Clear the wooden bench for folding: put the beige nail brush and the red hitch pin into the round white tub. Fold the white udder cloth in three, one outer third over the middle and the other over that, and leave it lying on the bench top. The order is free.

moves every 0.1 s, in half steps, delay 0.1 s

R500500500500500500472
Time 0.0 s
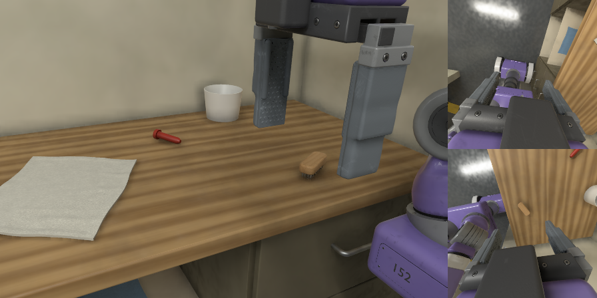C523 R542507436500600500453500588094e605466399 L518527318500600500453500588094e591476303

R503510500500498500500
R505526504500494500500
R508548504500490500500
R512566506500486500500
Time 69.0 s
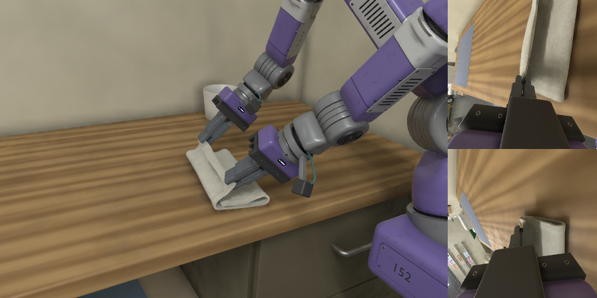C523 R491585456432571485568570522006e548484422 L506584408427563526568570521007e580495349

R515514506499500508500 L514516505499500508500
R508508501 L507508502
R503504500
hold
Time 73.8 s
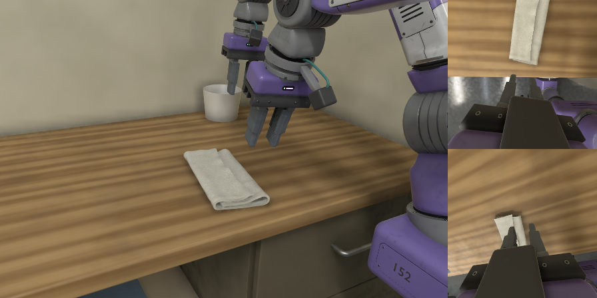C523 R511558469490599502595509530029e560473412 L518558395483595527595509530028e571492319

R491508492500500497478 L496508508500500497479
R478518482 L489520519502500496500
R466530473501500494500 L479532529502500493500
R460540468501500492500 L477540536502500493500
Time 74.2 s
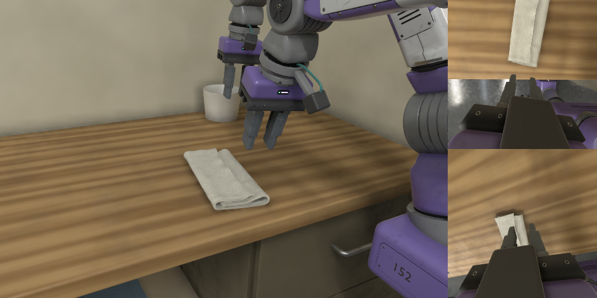C523 R508560466492600502595507530029e557474411 L516561397485595528595507530023e569494321

R458548469501500492500 L478548537502500493500
R462552471501500492500 L479552534502500493500
R467556470 L480554533
R470560470500498497500 L480554533502500499500
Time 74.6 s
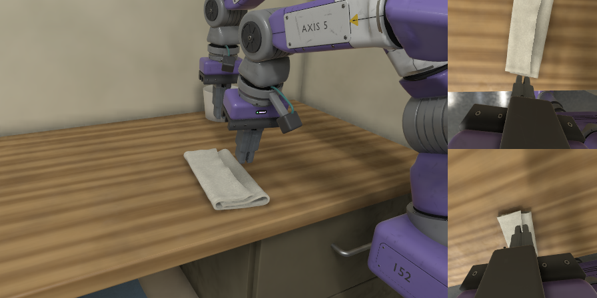C523 R500571459498600503595500530003e545480406 L511572405490595529595501530004e564505329

R476564473 L484558532
R480564478 L489560529
R489554486 L490550520
R495540491 L493536513
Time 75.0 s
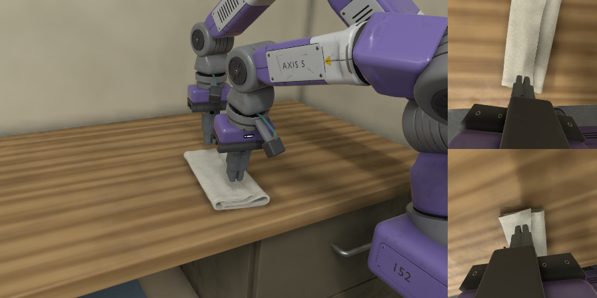C523 R495585454499600503595500531003e537486403 L508584411491595529595500530004e561515337

R498528494 L498526507
R499522496 L501522502
R500516500 L500516500
R501512502 L499514498
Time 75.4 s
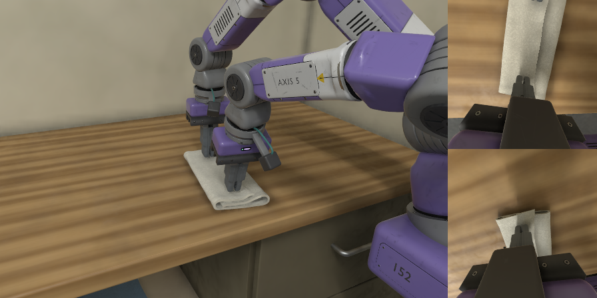C523 R494591452499600503595500531003e534489403 L507590413490595529595500530004e560519339

R500510500 L499510498
R499508498 L500506500
L500502500
hold
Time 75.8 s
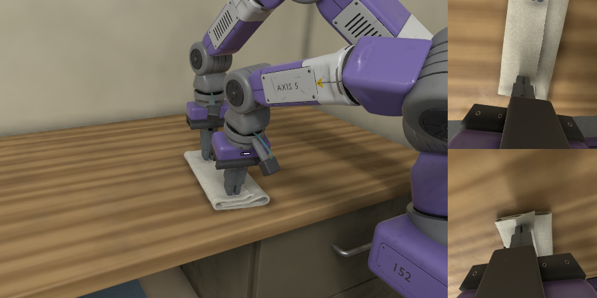C523 R494593453499600503595500531003e533490404 L507592413490595530595500530004e560520339

hold
R503502500 L503502500
R504502502 L504502502
R507500502 L507500502
R510500503e500500497 L508500504
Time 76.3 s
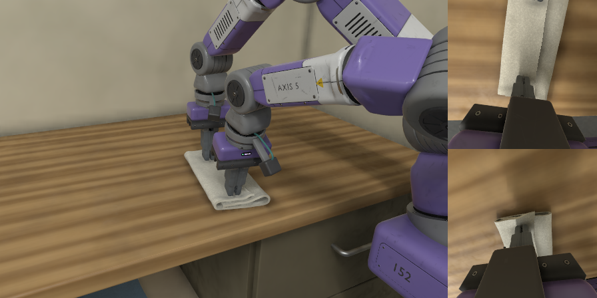C523 R495593453499600503595500531003e533490404 L508592413490595529595500530004e560519339

R511500504 L508500504
R510502503 L507500502
R507502502 L507500502
R504502502 L506500501
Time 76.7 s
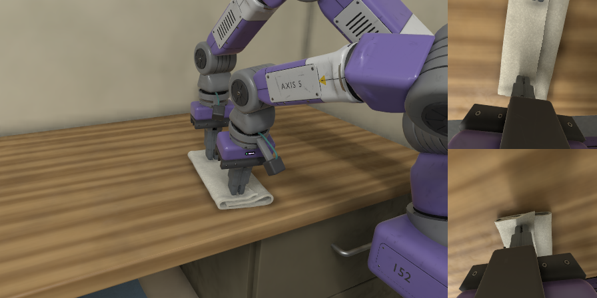C523 R497593453499600503595500531003e534489404 L509592414490595529595500530004e560518339

L503500500
R501500502
hold
hold
R498486501 L500488500
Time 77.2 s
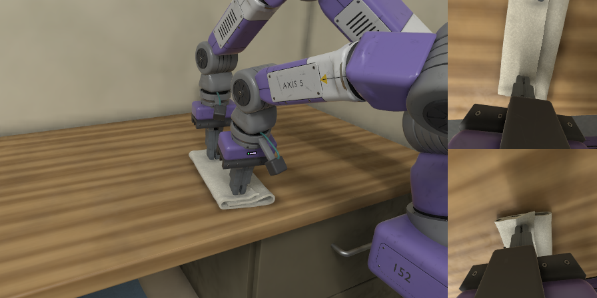C523 R497593453499600503595500531003e534489404 L510592414490595529595500530004e560518339

R500468503 L500474500
R501448504 L500454497
R504436505 L499440493
R506430508 L498434484
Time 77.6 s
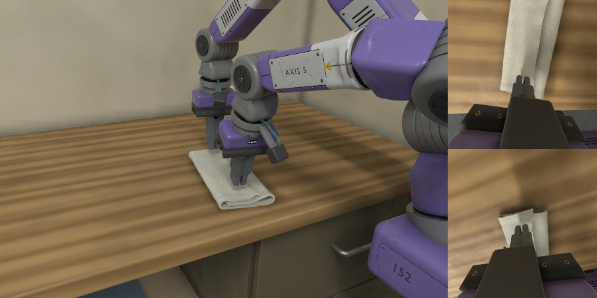C523 R497584454499600503595500531003e537486404 L510584413490595529595501530004e561515338

R509434511 L497440480499500498500
R506460508 L499464486
L499488496
hold
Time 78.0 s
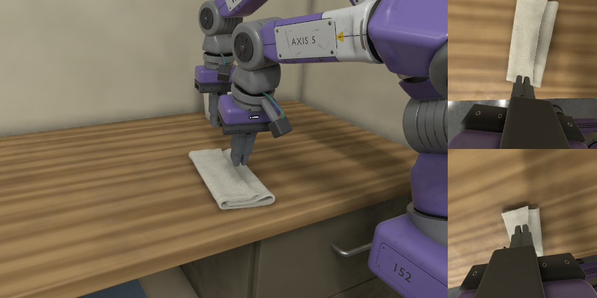C523 R499573456499600503595500531003e543481404 L510574410491595529595500530004e563510336

hold
R510472510500500500540 L501472484500500500540
R520444520500500500540 L500446467500500500540
R527438525500500500540 L498438458497500500540
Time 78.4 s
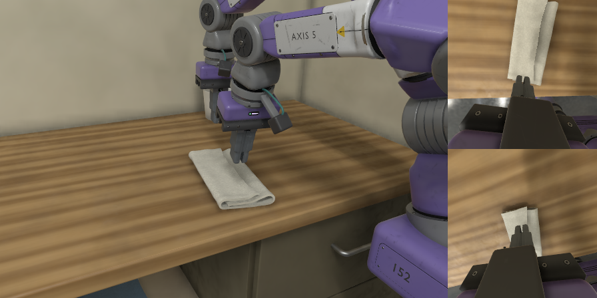C523 R500569458499600503595500531004e545480404 L509570408491595529595500530004e563509335

R531446527500500500540e532482508 L499446456497500500540e504476469
R532452528500500500540 L493450452497500500540
R534454527500500500540 L494454449497500500540
R530464522500500500540 L497462457499500498540
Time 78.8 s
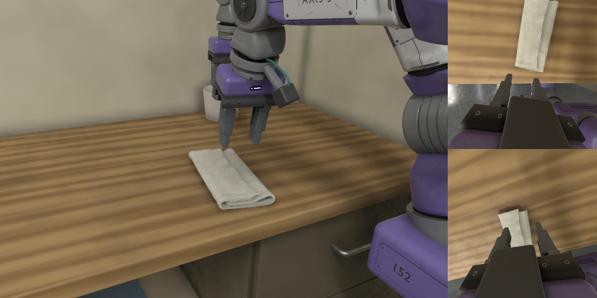C523 R506558463499600503595500531060e552476407 L509559398491596527595501530044e565502327

R523478517500500500526 L497474470499500498540
R512490509 L497488482499500498540
L498496494499500498529
R501500502 L500500500
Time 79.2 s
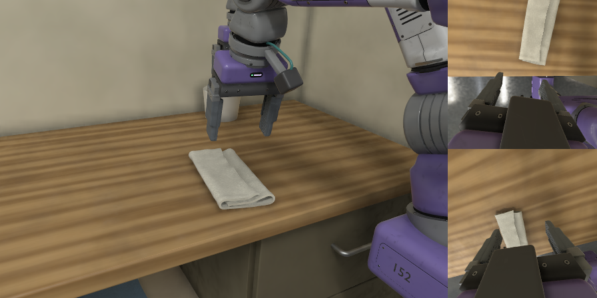C523 R510553466498600503595500531094e557474409 L508554392492596527595500530086e566499323

hold
hold
hold
hold
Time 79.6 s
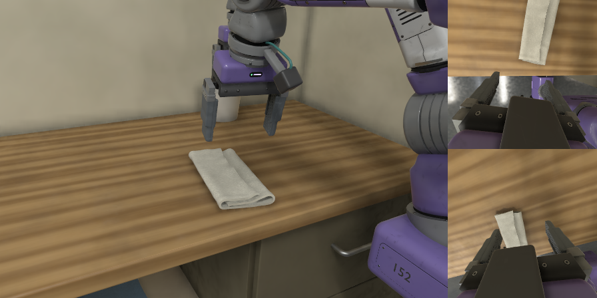C523 R511553467499600503595500531094e557474409 L508554392492596526595500530094e566500323

hold
hold
hold
hold
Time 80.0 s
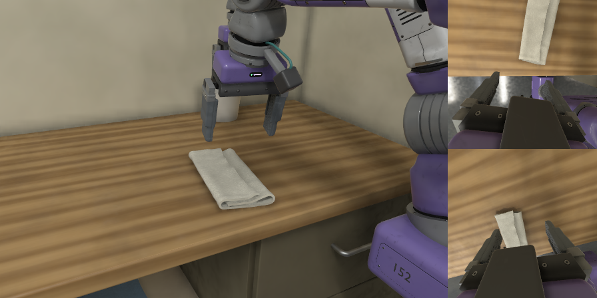C523 R511553467499600503595500531094e557474409 L508554392492596526595500530094e566500323

hold
hold
hold
hold
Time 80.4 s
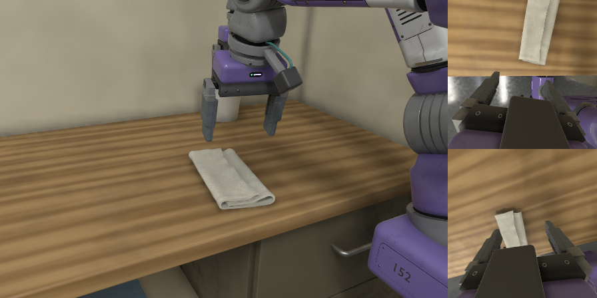C523 R511553466499600503595500531094e557474409 L508554392492596526595500530094e566500323

done
